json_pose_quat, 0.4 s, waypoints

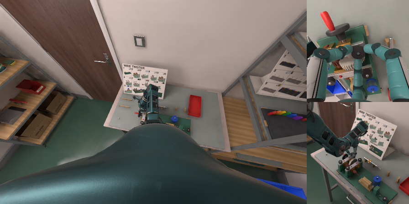R 469 96 127, 0 0 -100, 57 -82 0, 26, tips 0 -21 152, 19 11 153, -18 10 152. Base. Camera 96 4 912, 50 3 -87, 7 -100 0
{"arm": {"position": [0.469, 0.096, 0.127], "rotation": [0.002, 0.955, 0.297, 0.000], "gripper": 0.026, "thumb": [0.000, -0.021, 0.152], "index": [0.019, 0.011, 0.153], "middle": [-0.018, 0.010, 0.152]}, "base": [0.000, 0.000, 0.000]}

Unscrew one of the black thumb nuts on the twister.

{"arm": {"position": [0.469, 0.096, 0.128], "rotation": [0.002, 0.955, 0.296, -0.001], "gripper": 0.032, "thumb": [0.000, -0.024, 0.151], "index": [0.023, 0.013, 0.152], "middle": [-0.021, 0.012, 0.151]}}
